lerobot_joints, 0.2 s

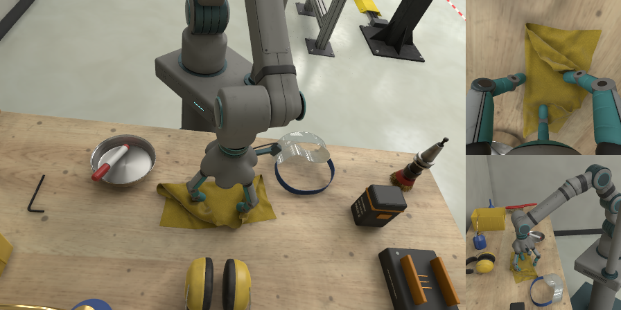R joints -60 18 9 95 2 60 25, 340 437 22, -5 -2 -100, 83 56 -5, 86, tips 0 -50 179, 47 27 179, -47 27 179. Camera 666 662 654, -52 -36 -78, -70 70 15
{"j1.pos": -59.9, "j2.pos": 18.1, "j3.pos": 9.3, "j4.pos": 94.9, "j5.pos": 2.5, "j6.pos": 60.1, "j7.pos": 24.7, "grip.pos": 47, "thumb_x.pos": 0.0, "thumb_y.pos": -49.8, "thumb_z.pos": 179.0, "index_x.pos": 47.3, "index_y.pos": 27.3, "index_z.pos": 178.9, "middle_x.pos": -47.2, "middle_y.pos": 27.0, "middle_z.pos": 178.7}

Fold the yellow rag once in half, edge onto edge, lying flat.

{"j1.pos": -60.0, "j2.pos": 18.3, "j3.pos": 9.4, "j4.pos": 94.8, "j5.pos": 2.9, "j6.pos": 60.1, "j7.pos": 24.6, "grip.pos": 53, "thumb_x.pos": 0.0, "thumb_y.pos": -54.8, "thumb_z.pos": 179.0, "index_x.pos": 52.3, "index_y.pos": 30.3, "index_z.pos": 178.9, "middle_x.pos": -57.1, "middle_y.pos": 32.0, "middle_z.pos": 179.7}
